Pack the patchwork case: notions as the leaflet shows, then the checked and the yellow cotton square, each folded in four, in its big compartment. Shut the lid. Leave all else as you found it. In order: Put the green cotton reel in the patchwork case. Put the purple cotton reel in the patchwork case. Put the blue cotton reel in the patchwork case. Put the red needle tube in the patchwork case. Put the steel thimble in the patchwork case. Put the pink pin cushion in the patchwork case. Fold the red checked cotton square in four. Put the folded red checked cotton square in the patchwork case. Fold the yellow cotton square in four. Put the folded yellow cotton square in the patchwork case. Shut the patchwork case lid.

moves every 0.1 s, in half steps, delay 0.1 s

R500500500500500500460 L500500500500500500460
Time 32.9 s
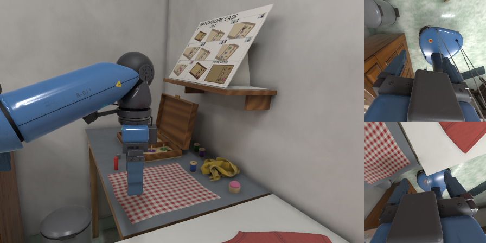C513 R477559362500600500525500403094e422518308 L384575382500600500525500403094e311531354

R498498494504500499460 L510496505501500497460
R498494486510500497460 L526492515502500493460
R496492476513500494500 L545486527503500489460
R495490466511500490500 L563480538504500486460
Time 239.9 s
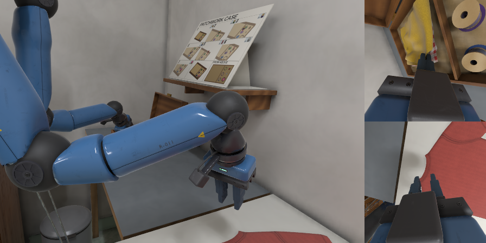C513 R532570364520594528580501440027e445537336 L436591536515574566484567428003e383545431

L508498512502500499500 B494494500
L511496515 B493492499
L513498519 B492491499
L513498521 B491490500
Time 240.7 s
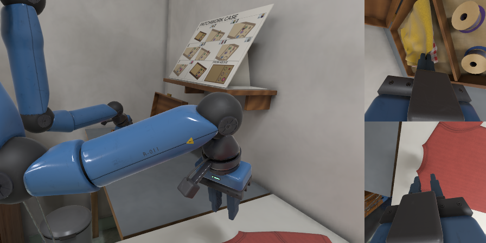C513 R527570354520594528580501440027e439537327 L437591536515573566484568428003e384545430

L512500517 B493493500
L509498514 B494494500
L506500511 B496495500
L504502505
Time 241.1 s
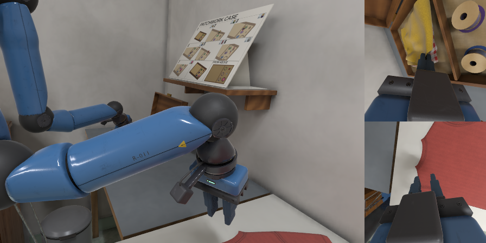C513 R525569351520594528580500440027e437537323 L436591536515573566484568428003e384545430

hold
hold
hold
hold
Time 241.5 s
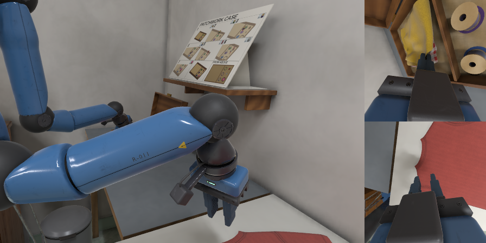C513 R525570351520594528580501440027e437537323 L437591536515573566484568428003e384545430

hold
hold
hold
hold
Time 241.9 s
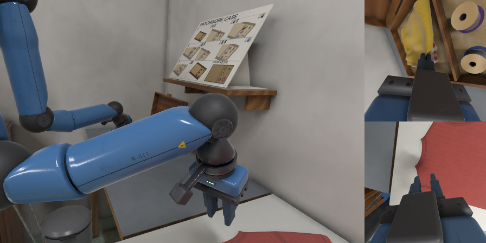C513 R525570350520594528580501440027e437537323 L437591536515573566484568428003e384545430

L500500500500500500525
hold
hold
hold
hold
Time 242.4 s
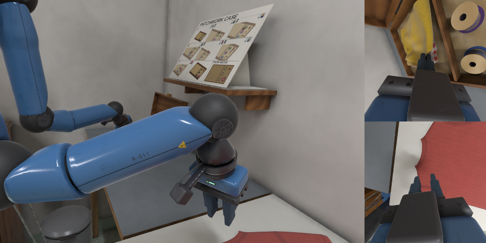C513 R525570351520594528580500440027e437537323 L437591536515573566484568428008e384545430

hold
hold
hold
L499496498
L496480487
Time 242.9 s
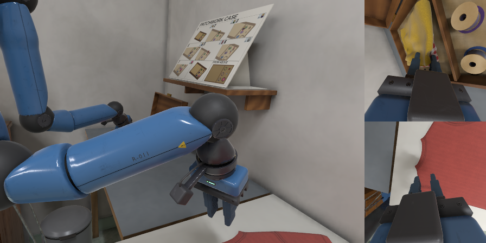C513 R525570351520594528580501440027e437537323 L437591536515573566484568428028e384545430

L494464475
L496452468499500496500
L503444472498498492500
L520446489492498484500
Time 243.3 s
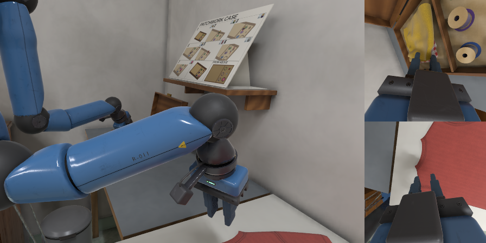C513 R525570351520594528580501440027e437537323 L436582530516573566486568428028e381545425

L535448510487498473500
L543452522485496467500
L546454525485494467500
L546452525487496466500
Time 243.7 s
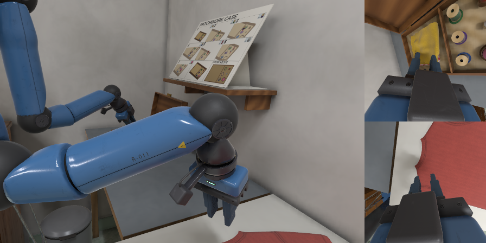C513 R525570351520594528580501440027e437537323 L444571532530574560502562422028e385545432

L545452523487496466500
L545452521485496467500
L544452524484496465500
L544452526486496465500
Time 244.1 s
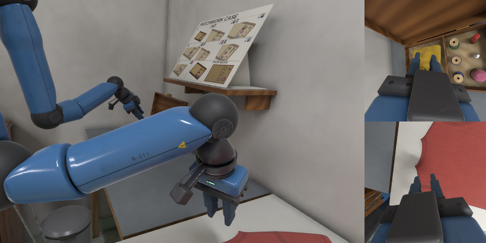C513 R525570350520594528580501440027e437537323 L454560537547571553519550416028e389543441

L544450526487496466500
L544450524487496466500
L545450523487496466500
L545450523485496467500
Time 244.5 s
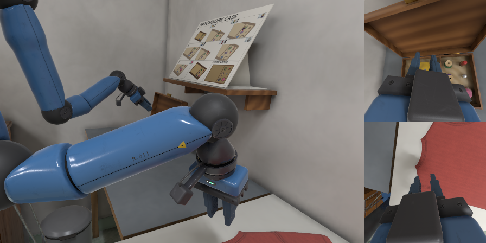C513 R525570351520594528580500440027e437537323 L464549543563561548533534412028e393541449

L544448524484496465500
L542450524487496466500
L542450524487496466500
L537454522488496470500
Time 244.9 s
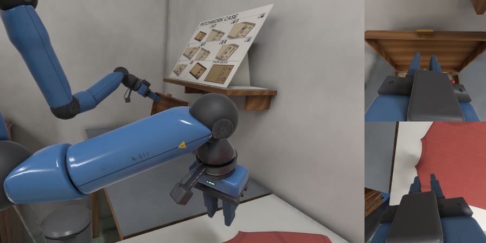C513 R525570351520594528580501440027e437537323 L474538548576548544543514411028e396538456

L529462518490496476500
L518476511493498485500
L510488505498500492500
L505494503498500494500
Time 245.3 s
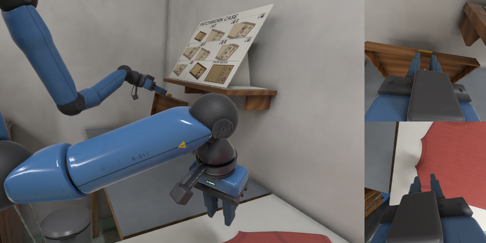C513 R525570351520594528580501440027e437537323 L480531552582539543546501411028e398536460

L503494501
hold
hold
hold
L500500500502500499534
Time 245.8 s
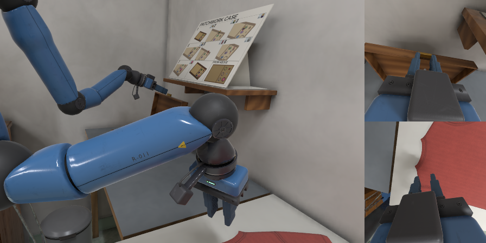C513 R525570351520594528580501440027e437537323 L480531552582538542546500411028e398536460

hold
hold
hold
hold
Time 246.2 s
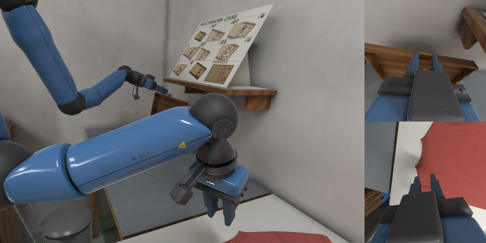C513 R525570351520594528580501440027e437537323 L480531552582537543546501411048e398536460

hold
hold
hold
L504500501
L513502506
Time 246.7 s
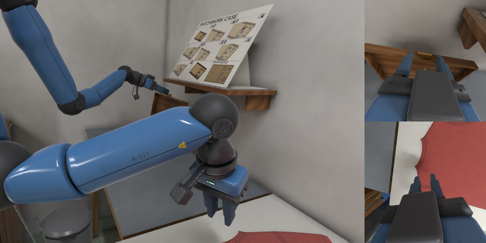C513 R525570351520594528580501440027e437537323 L481531552582537543546500411062e398536460

L518506509
L520508510
L520506510
L518506509
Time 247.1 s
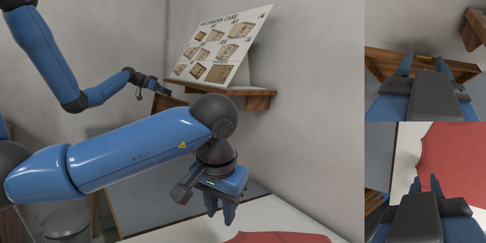C513 R525570351520594528580501440027e437537323 L485532555582537543546500411062e400534462

L517506507
L515504508
L511504507
hold
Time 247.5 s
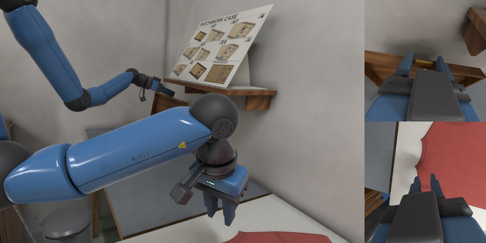C513 R525570351520594528580501440027e437537323 L489534556582537543546500411062e402533464

hold
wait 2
L500498500500500500460
L500500500500500500460
L500500500500500500460
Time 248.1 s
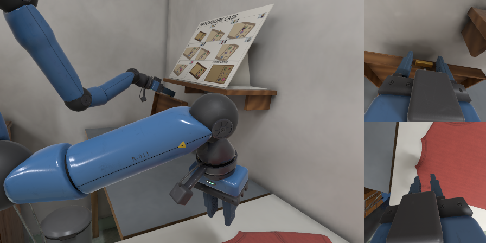C513 R525570351520594528580501440027e437537323 L489533556582537543546501411062e402533464

hold
L500498500500500500460
L499498498500500500490
L499498498500500500490
L500498500500500500490
L497498497
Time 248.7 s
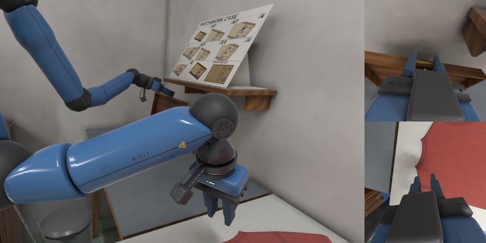C513 R525570351520594528580500440027e437537323 L489534556582537543546500411044e402533464

L477494488498500501500
L456490476497500503500
L434490465497500505500
L421492458497498505500
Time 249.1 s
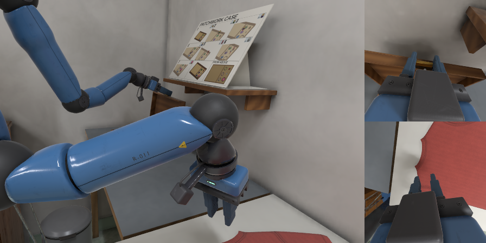C513 R525570351520594528580501440027e437537323 L482532553582539542546500411044e398536460

L416500456497498505500
L416508456497500505500
L419518457496500508500
L419524459496500508500
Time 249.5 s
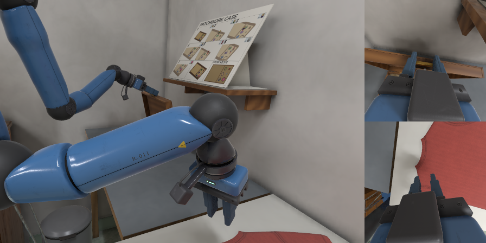C513 R525570351520594528580501440027e437537323 L464534543581542541546500411044e389541449

L423534458497498505500
L424542460496498508500
L429550462
L434556467
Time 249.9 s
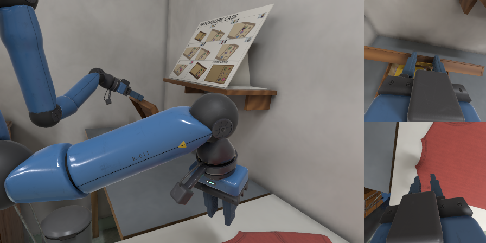C513 R525570351520594528580500440027e437537323 L446542535579545541546500411044e382544436

L441564467500500500500
L444570470
L451576474500500500500
L456578476499500498500
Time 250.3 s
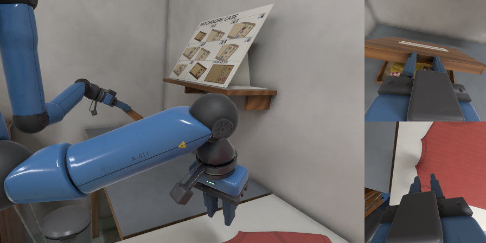C513 R525570351520594528580501440027e437537323 L433556528579545541546500411044e380545424

L462578479
L467574483500500500500
L475566487
L482554491497500503500
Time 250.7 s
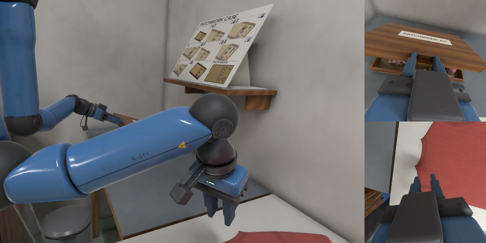C513 R525570350520594528580501440027e437537323 L425572523580542542546500411044e380545418

L487544494
L492536496
L495528497497500503500
L497522499
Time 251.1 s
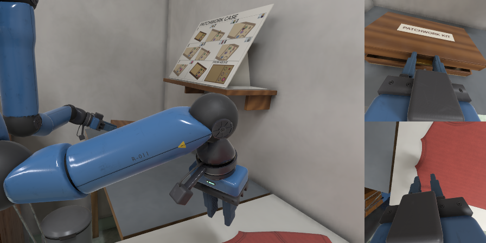C513 R525570351520594528580500440027e437537323 L423581522581541542546500411044e380545418

L497516499
L497514499
L497514499
L497514499
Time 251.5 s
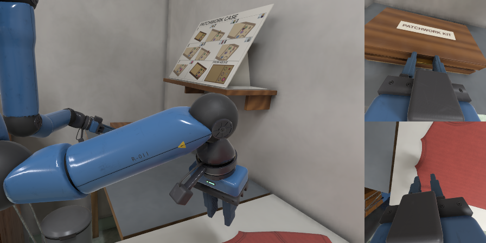C513 R525570351520594528580501440027e437537323 L422584522581540542546500411044e380545419

L497514499
L497514499
hold
L500506500
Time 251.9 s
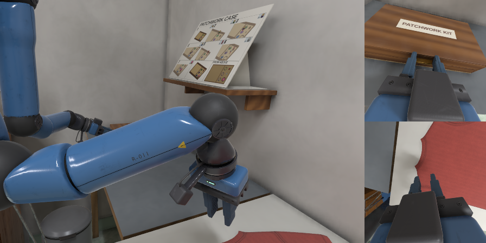C513 R525570350520594528580501440027e437537323 L422586522581541542546500411044e380545419

hold
hold
L501500502500500500500
hold
hold
hold
L500500500
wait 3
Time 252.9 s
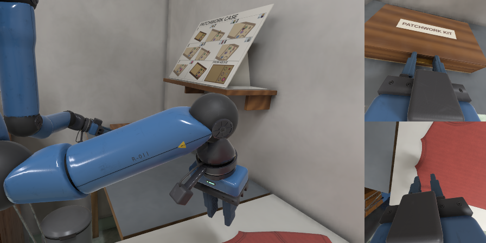C513 R525570351520594528580501440027e437537323 L422586522581540542546500411044e380545419

L500500500500500500518
hold
hold
hold
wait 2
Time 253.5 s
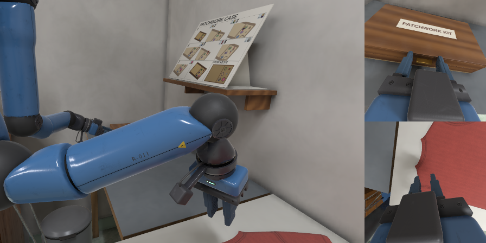C513 R525570351520594528580500440027e437537323 L422586522581540542546500411062e380545419

L496498499
L482488491499500503500
L468474481497500505500
L463458478495500510500
L464446480490500516500
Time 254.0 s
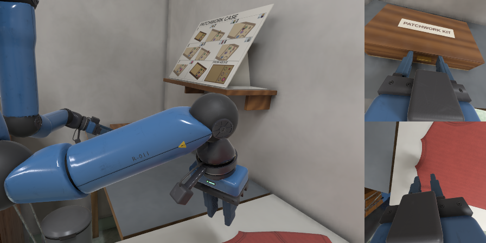C513 R525570351520594528580500440027e437537323 L417582519580543542546500411062e381545415

L467436483487502523500
L470432487485502530500
L475434489487500530500
L478444490488500523500
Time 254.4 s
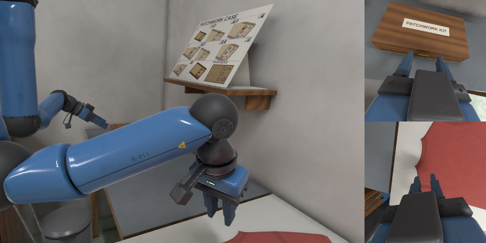C513 R525570350520594528580501440027e437537323 L410568515570562536546500411062e381545416

L485462492490500516500
L492478496495500510500
hold
hold
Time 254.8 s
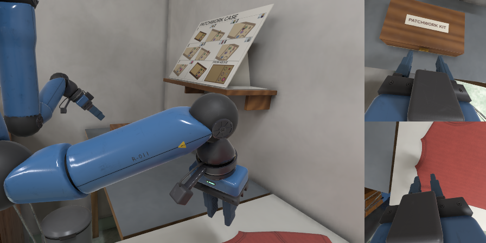C513 R525570351520594528580501440027e437537323 L407561514562571533547501411062e380545419

L499500504500500500460
L494502521500500500460
L486506542500502500460
L478512568
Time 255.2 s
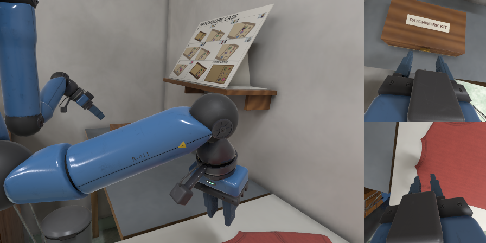C513 R525570350520594528580501440027e437537323 L406561517562571533546500411062e380545424

L474516587498500501500
L470516594498498501460
L468516595501498502474
L470516596
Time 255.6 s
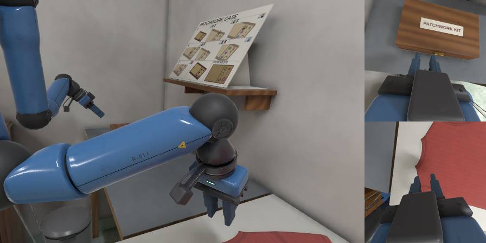C513 R525570351520594528580501440027e437537323 L400565536563571532546499411022e376543443

L472518595
L481524595499500503500
L493532595497498505500
L515544585498498507500
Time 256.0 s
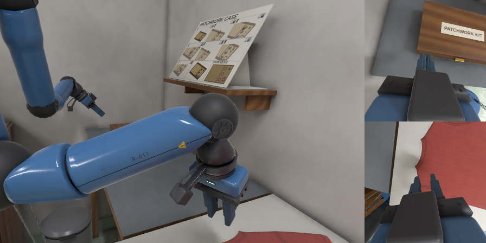C513 R525570350520594528580501440027e437537323 L395570558562572531546499411005e373536463

L536552572497500509500
L548556558497500509500
L553554546499498509500
L548552531498498507500
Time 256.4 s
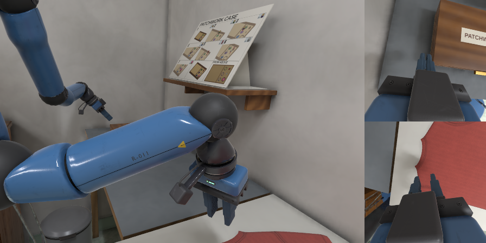C513 R525570351520594528580500440027e437537323 L404582573558576529545499411005e376527478

L541544516
L530536509
L521526506
L513512502
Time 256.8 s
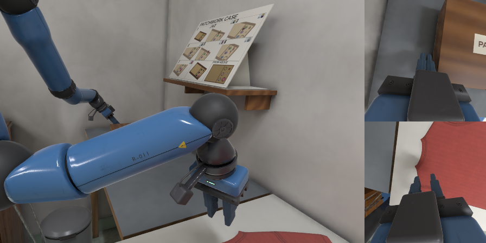C513 R525570351520594528580500440027e437537323 L412591577556578529546499411005e379523483

L504504499
hold
hold
L504498494
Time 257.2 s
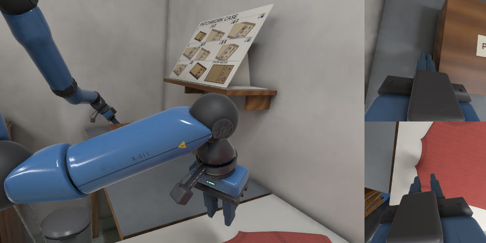C513 R525570351520594528580501440027e437537323 L413592577556578529546500411005e380523483

L509500489
L512500486
L514498485
L520500483
